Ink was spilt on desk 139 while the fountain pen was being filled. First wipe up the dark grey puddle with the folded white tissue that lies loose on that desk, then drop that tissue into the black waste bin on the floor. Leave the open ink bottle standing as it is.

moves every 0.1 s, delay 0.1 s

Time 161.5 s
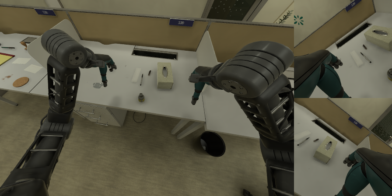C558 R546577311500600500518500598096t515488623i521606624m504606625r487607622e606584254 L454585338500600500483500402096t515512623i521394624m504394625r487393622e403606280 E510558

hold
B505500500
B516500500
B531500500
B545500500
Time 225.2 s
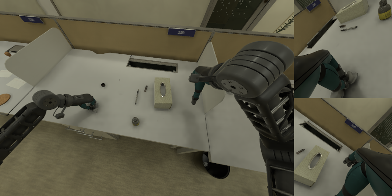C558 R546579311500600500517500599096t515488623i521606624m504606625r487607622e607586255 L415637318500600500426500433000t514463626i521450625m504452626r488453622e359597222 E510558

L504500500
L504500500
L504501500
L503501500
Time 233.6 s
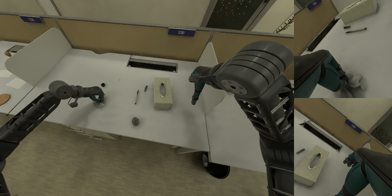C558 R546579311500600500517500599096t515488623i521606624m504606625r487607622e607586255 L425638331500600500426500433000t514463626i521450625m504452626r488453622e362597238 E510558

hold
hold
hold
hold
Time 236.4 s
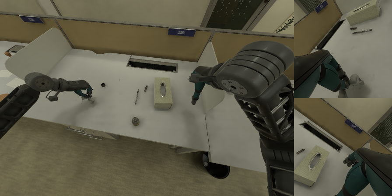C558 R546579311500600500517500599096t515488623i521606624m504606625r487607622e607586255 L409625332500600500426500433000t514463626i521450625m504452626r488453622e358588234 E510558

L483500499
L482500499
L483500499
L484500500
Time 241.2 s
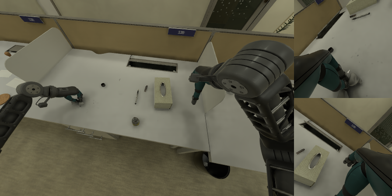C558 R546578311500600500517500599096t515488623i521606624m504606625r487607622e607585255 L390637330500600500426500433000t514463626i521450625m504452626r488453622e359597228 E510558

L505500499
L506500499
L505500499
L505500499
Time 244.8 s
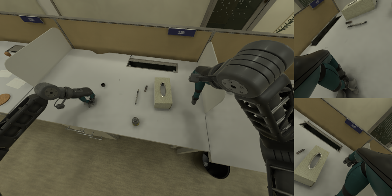C558 R546578311500600500517500599096t515488623i521606624m504606625r487607622e607586255 L411637329500600500426500433000t514463626i521450625m504452626r488453622e359596231 E510558

L506500500
L506501501
L506501501
L506501501
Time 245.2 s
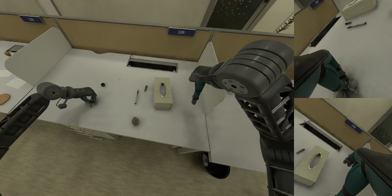C558 R546578311500600500517500599096t515488623i521606624m504606625r487607622e607585255 L413637329500600500426500433000t514463626i521450625m504452626r488453622e360595232 E510558

L506501500
L506501500
L507501499
L507500499
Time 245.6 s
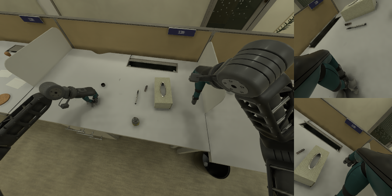C558 R546578311500600500517500599096t515488623i521606624m504606625r487607622e607585255 L416637329500600500426500433000t514463626i521450625m504452626r488453622e360595233 E510558

L506500499
L506500499
L506500499
L506500499
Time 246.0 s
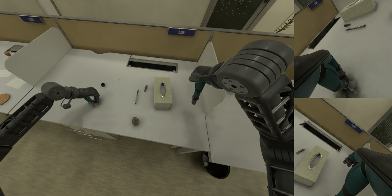C558 R546578311500600500517500599096t515488623i521606624m504606625r487607622e607585255 L418637329500600500426500433000t514463626i521450625m504452626r488453622e360596234 E510558

L505500499
L506501499
L506501499
L506500499
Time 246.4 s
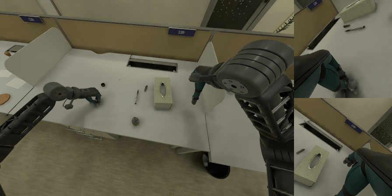C558 R546578311500600500517500599096t515488623i521606624m504606625r487607622e607585255 L421637328500600500426500433000t514463626i521450625m504452626r488453622e361596234 E510558

L506500499
L506500498
L505500497
L505500497
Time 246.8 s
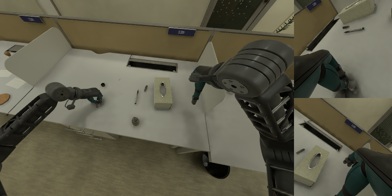C558 R546578311500600500517500599096t515488623i521606624m504606625r487607622e607585255 L423637328500600500426500433000t514463626i521450625m504452626r488453622e361597235 E510558

L505500498
L505500498
L505500498
L504500498
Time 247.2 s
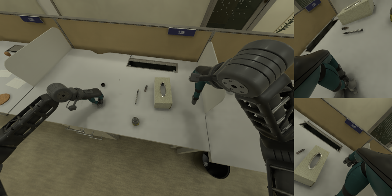C558 R546578311500600500517500599096t515488623i521606624m504606625r487607622e607585255 L425637327500600500426500433000t514463626i521450625m504452626r488453622e361597235 E510558

L504500497
L505501497
L505501497
L506500497
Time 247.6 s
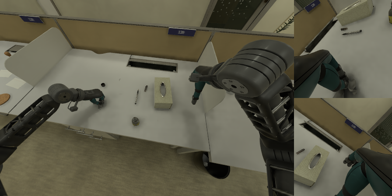C558 R546578311500600500517500599096t515488623i521606624m504606625r487607622e607585255 L427637326500600500426500433000t514463626i521450625m504452626r488453622e361597235 E510558

L506501496
L505501497
L505501497
L505500497
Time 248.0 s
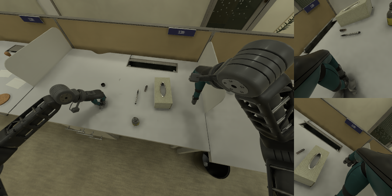C558 R546578311500600500517500599096t515488623i521606624m504606625r487607622e607585255 L429637324500600500426500433000t514463626i521450625m504452626r488453622e361597235 E510558

L505500497
L503500498
hold
hold
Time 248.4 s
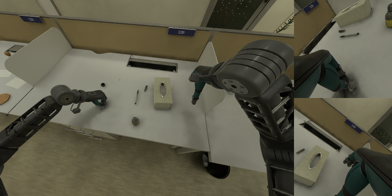C558 R546578311500600500517500599096t515488623i521606624m504606625r487607622e607585255 L431637323500600500426500433000t514463626i521450625m504452626r488453622e361597235 E510558

L500496500
L501492500
L501487500
L502484500
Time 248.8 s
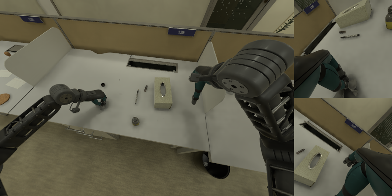C558 R546578311500600500517500599096t515488623i521606624m504606625r487607622e607585255 L431634323500600500426500433000t514463626i521450625m504452626r488453622e361596235 E510558

L503480500
L505477501
L507475501
L509475502
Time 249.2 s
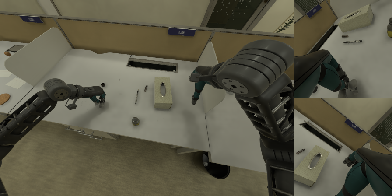C558 R546578311500600500517500599096t515488623i521606624m504606625r487607622e607585255 L433624324500600500426500433000t514463626i521450625m504452626r488453622e361595238 E510558

L510476502
L511477503
L511477503
L511477503
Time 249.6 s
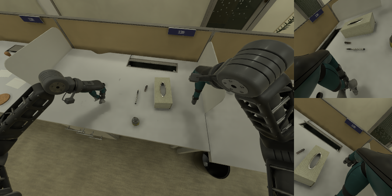C558 R546578311500600500517500599096t515488623i521606624m504606625r487607622e607585255 L438614325500600500426500433000t514463626i521450625m504452626r488453622e364595245 E510558

L511476503
L511476503
L512478504499499500500
L514480504
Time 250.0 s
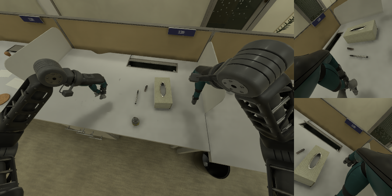C558 R546578311500600500517500599096t515488623i521606624m504606625r487607622e607585255 L442604326500600500427500432000t514463626i521450625m504452626r488453622e368596253 E510558

L517482504500500500500
L519484504
L517486504
L514487502
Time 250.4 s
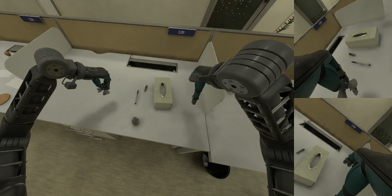C558 R546578311500600500517500599096t515488623i521606624m504606625r487607622e607585255 L450597328500600500426500432000t514463626i521450625m504452626r488453622e375597262 E510558

L511491501
L508494501
L505497501
hold
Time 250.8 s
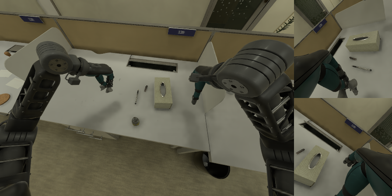C558 R546578311500600500517500599096t515488623i521606624m504606625r487607622e607585255 L453594328500600500427500432000t514463626i521450625m504452626r488453622e378596266 E510558

L500500500
hold
hold
E491499
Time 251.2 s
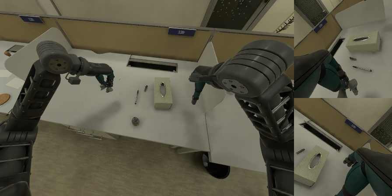C558 R546578311500600500517500599096t515488623i521606624m504606625r487607622e607585255 L453594328500600500427500432000t514463626i521450625m504452626r488453622e378596266 E510558

E471496
E442491
E411487
E383482
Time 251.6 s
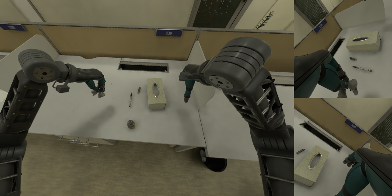C557 R539581313500600500508500600096t515488623i521606624m504606625r487607622e604588263 L445597323500600500432500426000t514463626i521450625m504452626r488453622e375599254 E499557

E360479
E345477
E338476
E340476
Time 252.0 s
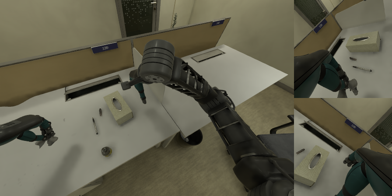C553 R490582319500600500456500590096t515488623i521606624m504606625r487607622e572589310 L404598279500600500480500402000t514463626i521450625m504452626r488453622e380600184 E463551

E350478
E368481
E394484
E425489
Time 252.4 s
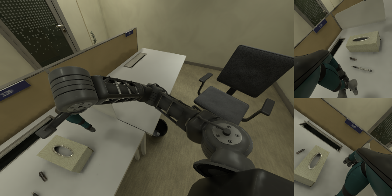C548 R440584293500600500409500542096t515488623i521606624m504606625r487607622e510591338 L398600208500600500546500411000t514463626i521450625m504452626r488453622e439602119 E428546

hold
hold
hold
hold
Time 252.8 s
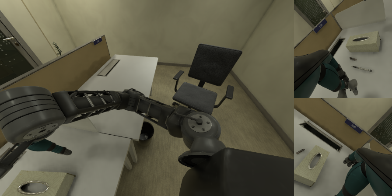C545 R425584278500600500402500518096t515488623i521606624m504606625r487607622e482591339 L406600186500600500567500426000t514463626i521450625m504452626r488453622e468602109 E420545

hold
hold
hold
B499500500
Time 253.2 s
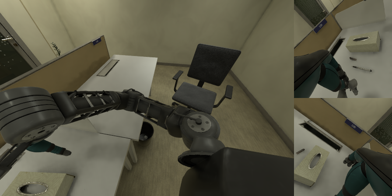C545 R425584278500600500401500517096t515488623i521606624m504606625r487607622e481591339 L407600185500600500567500426000t514463626i521450625m504452626r488453622e469602109 E420545

B493500500
B483500500
B471500500
B460500500
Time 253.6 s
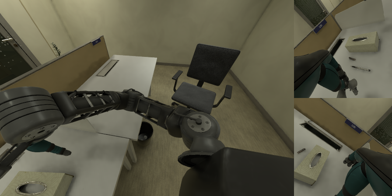C545 R426582274500600500401500517096t515488623i521606624m504606625r487607622e482590335 L407598181500600500567500426000t514463626i521450625m504452626r488453622e471601105 E420545

B451500500
B444500500
B439500500
B435500500
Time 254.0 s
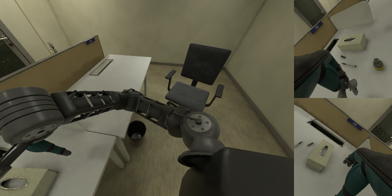C545 R430586271500600500401500516096t515488623i521606624m504606625r487607622e486593332 L412602178500600500568500427000t514463626i521450625m504452626r488453622e475604103 E420545

B433500500
B432500500
B434500500
B438500500
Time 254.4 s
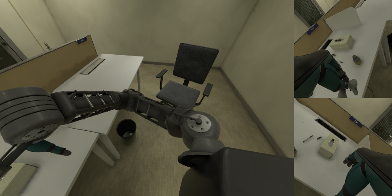C545 R429584274500600500401500517096t515488623i521606624m504606625r487607622e485591335 L411600182500600500568500426000t514463626i521450625m504452626r488453622e473602106 E420545

B444500500
B451500500
B459500500
B469500500
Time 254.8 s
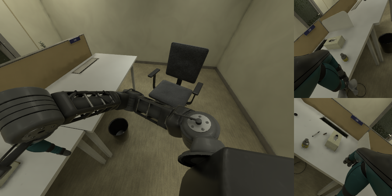C545 R428586276500600500402500518096t515488623i521606624m504606625r487607622e484593336 L409602183500600500567500426000t514463626i521450625m504452626r488453622e470604107 E420545

B480500500
B491500500
hold
hold
